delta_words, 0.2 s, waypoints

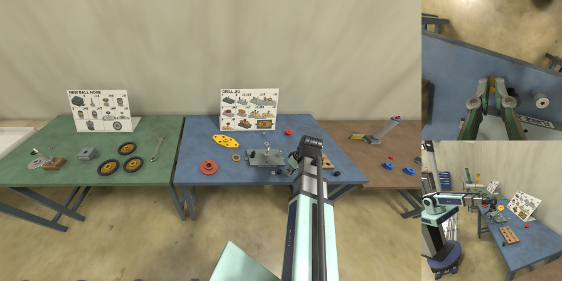R 436 676 422, 0 100 0, -94 0 -35, 9. Base. Camera 716, 0 71 70, 100 0 0

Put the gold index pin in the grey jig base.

R up 2 close 4 B500500500
